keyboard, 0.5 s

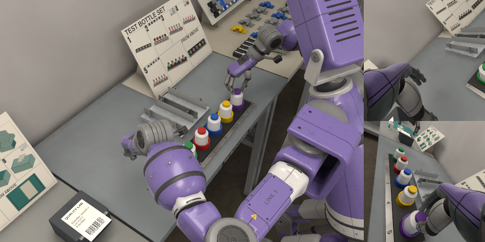R 199 830 1026, -1 100 0, -97 -1 -25, 20, tips 15 28 124, 24 64 126, 6 62 125, -10 43 56. L -119 770 635, 0 100 0, 63 0 -78, 80, tips 15 1 124, 24 -94 126, 6 -94 125, -10 -40 66. Base. Camera 922, -1 70 72, 100 1 0

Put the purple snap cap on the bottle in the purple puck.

R> f1 z9 thumb -1 -12 1 index 1 10 1 middle 0 9 1 ring 1 0 1 L> x1
